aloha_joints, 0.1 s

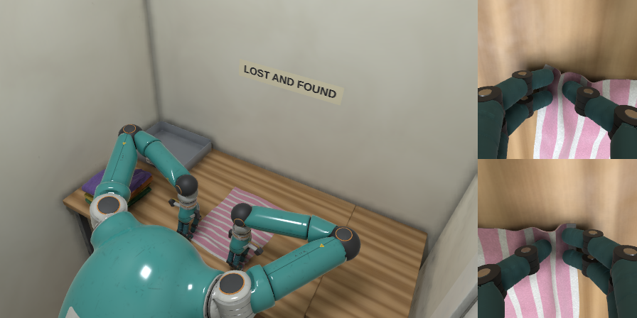R joints 120 63 -78 142 96 -83 -74, 323 -103 816, 0 0 -100, -100 1 0, 9, tips 0 -14 145, 12 12 146, -12 12 146. L joints 122 66 -80 143 -84 81 106, 323 116 816, 1 0 -100, 100 3 1, 8, tips 0 13 144, 12 -12 146, -12 -12 146. Torso joints 330. Base. Camera -332 -502 1885, 65 42 -63, 57 -82 4
[2.131, 1.156, -1.403, 2.498, -1.464, 1.415, 1.844, 0.06, 0.000, 0.013, 0.144, 0.012, -0.012, 0.146, -0.012, -0.012, 0.146, 2.098, 1.093, -1.356, 2.471, 1.676, -1.453, -1.287, 0.07, 0.000, -0.014, 0.145, 0.012, 0.012, 0.146, -0.012, 0.012, 0.146, 0.330, 0.000, 0.000, 0.000]

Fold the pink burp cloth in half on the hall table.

[2.127, 1.155, -1.407, 2.496, -1.469, 1.414, 1.842, 0.00, 0.000, 0.000, 0.138, 0.012, -0.002, 0.142, -0.012, -0.002, 0.142, 2.092, 1.093, -1.361, 2.468, 1.669, -1.452, -1.290, 0.01, 0.000, -0.007, 0.143, 0.012, 0.009, 0.145, -0.012, 0.009, 0.145, 0.330, 0.000, 0.000, 0.000]
